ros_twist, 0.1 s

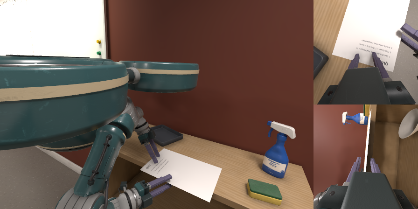R 178 -286 0, 91 -41 1, 1 0 -100, 30. L 270 -174 15, 16 -43 -89, -94 -34 0, 40. Camera -303 -513 459, 82 50 -27, 53 -85 3

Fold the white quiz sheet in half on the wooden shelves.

right_twist: {linear: {x: 0.028, y: -0.013, z: 0.001}, angular: {x: 0.00, y: 0.00, z: 0.00}}
right_gripper: {position: 0.030}
left_twist: {linear: {x: -0.009, y: 0.142, z: -0.001}, angular: {x: 0.20, y: 0.09, z: 0.00}}
left_gripper: {position: 0.040}
